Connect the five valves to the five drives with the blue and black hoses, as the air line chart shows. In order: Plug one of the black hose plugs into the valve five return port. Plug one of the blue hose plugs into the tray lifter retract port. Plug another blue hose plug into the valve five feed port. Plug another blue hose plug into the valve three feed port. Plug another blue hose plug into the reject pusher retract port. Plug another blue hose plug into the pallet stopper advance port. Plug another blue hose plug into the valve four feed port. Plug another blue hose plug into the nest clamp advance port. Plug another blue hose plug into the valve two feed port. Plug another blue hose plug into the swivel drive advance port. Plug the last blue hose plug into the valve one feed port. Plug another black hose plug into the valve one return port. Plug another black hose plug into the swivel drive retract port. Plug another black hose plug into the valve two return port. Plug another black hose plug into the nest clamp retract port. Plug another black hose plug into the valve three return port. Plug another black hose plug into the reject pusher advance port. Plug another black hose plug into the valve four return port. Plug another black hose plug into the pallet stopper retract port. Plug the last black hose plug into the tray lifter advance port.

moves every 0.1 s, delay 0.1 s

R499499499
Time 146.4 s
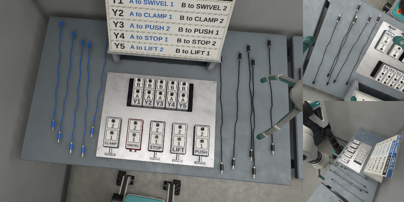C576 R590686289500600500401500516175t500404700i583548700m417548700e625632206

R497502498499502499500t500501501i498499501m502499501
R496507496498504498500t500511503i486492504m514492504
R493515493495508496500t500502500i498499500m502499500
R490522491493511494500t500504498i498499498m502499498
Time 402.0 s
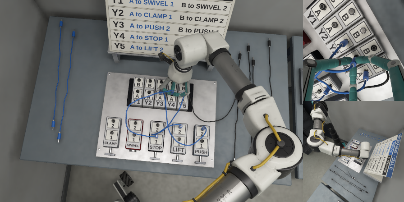C576 R519748321490598485592515535007t500490698i509505698m491504698e566650256

hold
R500499499
hold
R500500499
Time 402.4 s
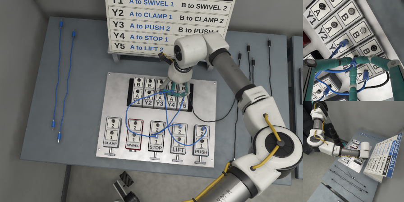C576 R519749321490598485592515535007t500490698i509505698m491504698e566650256

hold
hold
R499500498
hold
Rt500509497i486492494m513493495
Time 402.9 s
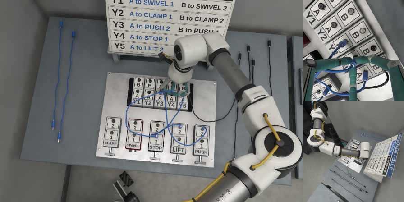C576 R519749321490598484593515535007t500490698i509505698m491504698e566650256

Rt500511497i484491494m515492494
Rt500512496i482490493m517491493
Rt500513495i481489492m518491492
Rm519491492
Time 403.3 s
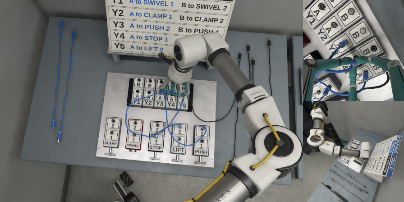C576 R519749321490598484593515535006t500490698i509505699m491504698e566650256

R500501499t500521491i471483485m529485486
R500503499t500528488i463478479m536480480
R500505498t500528487i463478478m537480479
R500507498i463478478
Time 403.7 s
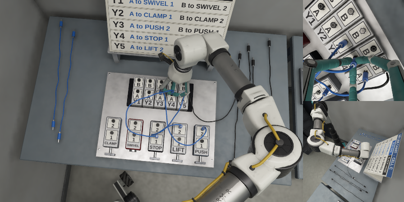C576 R519750321490598485593515535005t500492697i508506698m492503698e566650256

R499507498
R500508498
R500508498
R501509497
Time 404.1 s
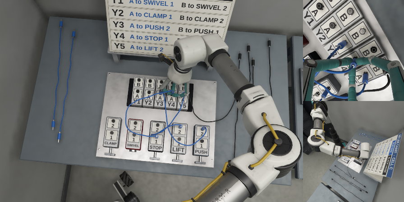C576 R519751321490598485592515535005t500492697i506508697m490501698e565650257

hold
R503506494
R503505494499500500500
hold
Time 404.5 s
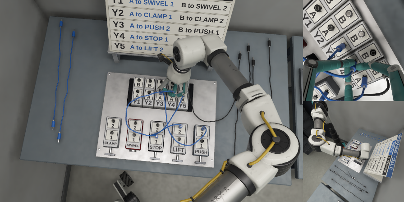C576 R518752322490598486592515535006t500497694i496513695m493490695e565650257

hold
hold
R503500492
R503497492
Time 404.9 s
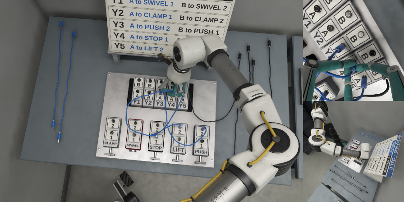C576 R518753322489598486592515535006t500498694i495513695m493490695e565650257

R503494493
R503493493
R503493493
R502493493
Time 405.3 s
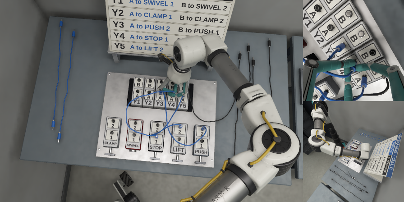C576 R518752322489598485592515535006t500498694i495513695m493490695e565650257

hold
hold
R502496494t500519492i476478484m529490485
R502497494t500506498i490487494m514498494
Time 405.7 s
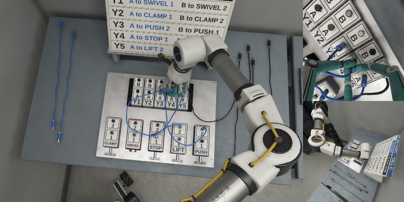C576 R518752322489598486592515535006t500498694i494513695m493489695e566650256

Rt500489504i510499503m495509503
R502498493t500484505i518503505m488514505
Rt500483505i520504505m488515505
Rt500490502i517496502m496516502
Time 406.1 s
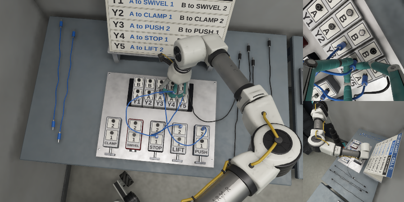C576 R519752321490598485592515535013t500488698i503513698m487495697e566650256

Rt500498500i507494500m502509500
Rt500502500i501495500m503504500
Rm501500500
Ri498500500
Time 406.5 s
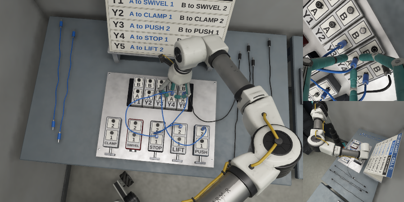C576 R519752321490598484592515535025t500481700i517509700m484510699e566650256

hold
hold
hold
R500499500
Rt500504500i497498500m502498500
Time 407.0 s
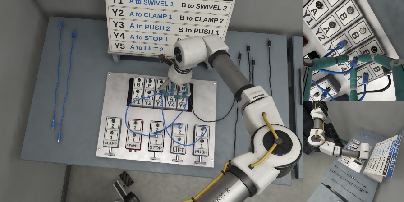C576 R519752321490598484592515535023t500482700i516509700m484509700e565650256

R500499500t500506500i495497500m504497500
Rt500506500i495497500m504498500
Rt500506500i495497500m505498500
Rt500506500i495497500m505498500
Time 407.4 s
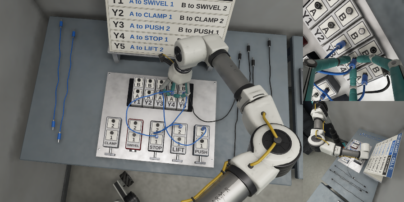C576 R519752321490598484592515535013t500488700i511507700m488507700e565650257

Rt500502499i495497500m501500500
Rt500509497i491495497m509495497
Rt500520492i477487489m523487490
Rt500525490i472484485m529484486
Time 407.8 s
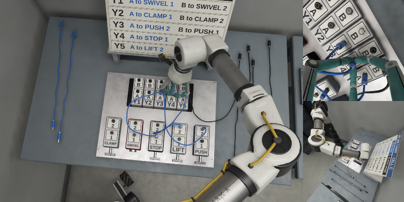C576 R519752321490598485592515535007t500491700i508505700m489506700e565650257

hold
hold
R500500498
R500502498t500525489i470482484m532482484
R500504498t500524490i472484485m530483485
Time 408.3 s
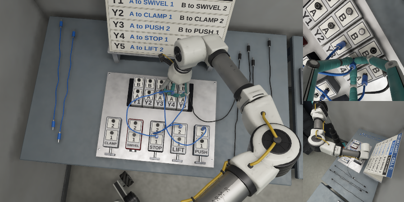C576 R519752321490598485592515535005t500492699i507504699m490506700e565650257

R501505498t500525489i470482484m532482484
R501506498t500528487i467481481m535480481
R501507498t500531485i464479478m538478478
hold
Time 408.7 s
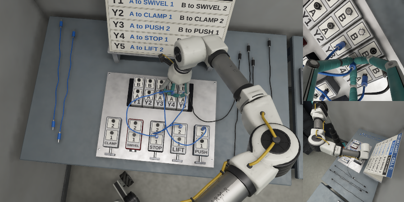C576 R519753321489598485592515535005t500493699i506504699m490506700e565650257

Rt500530486i464479479
hold
hold
R501507498
R500508498
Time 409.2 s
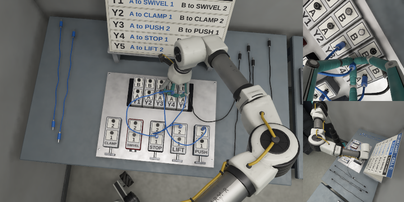C576 R519753321489598485592515535005t500493699i506504699m489505699e565650258

hold
hold
R501504498
R502500497i465480480m538479480
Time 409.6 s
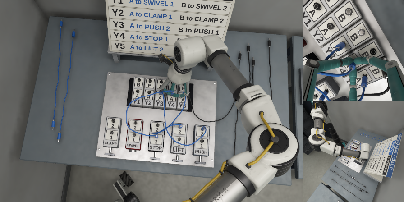C576 R519753322489598485592515535004t500493699i506504698m489505699e564650258

R502497497t500521491i475485487m529484486
R502495498t500503497i494496496m510495495
R501495498t500492500i508504500m497503500
Rt500491501i509506501m495505501
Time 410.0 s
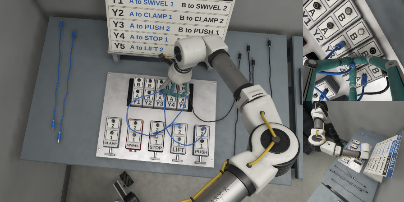C576 R519753321490598484592515535007t500489699i508503698m489505699e565650257

Rt500492501i509507502m495505501
R499497497t500496501i504503501
Rt500499500
Rt500501500i499499500
hold
